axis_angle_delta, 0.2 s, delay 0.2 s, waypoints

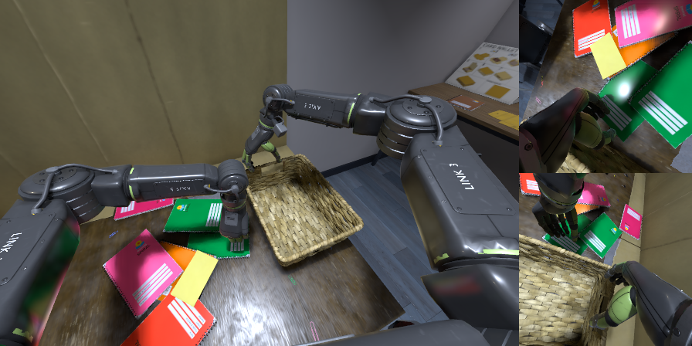R 554 -94 924, -2 -33 -94, 5 94 -33, 80, tips 15 -1 125, 21 94 126, 4 94 125, -13 95 122, -27 94 107. L 404 23 824, 47 -15 -87, 82 -28 50, 30, tips 15 -24 124, 21 -69 125, 4 -70 125, -12 -70 122, -27 -72 110. Base. Head -8 46. Camera 103 -13 1355, 69 -10 -72, -14 -99 0

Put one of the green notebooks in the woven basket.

right position: 0.1 0.1 0.0; rotation: -0.91 0.30 0.28 0.1; gripper: 8.0; thumb: 0.0 0.0 0.0; index: 0.0 0.0 0.0; middle: 0.0 0.0 0.0; ring: 0.0 0.0 0.0; little: 0.0 0.1 0.0
left position: 0.1 0.2 -0.1; rotation: -0.54 -0.12 -0.83 0.7; gripper: 3.0; thumb: 0.0 -0.1 0.0; index: 0.0 0.0 0.0; middle: 0.0 -0.1 0.0; ring: 0.0 0.0 0.0; little: 0.0 0.0 0.0
base: 2.2 2.9 7.8
head: 0.1 0.0
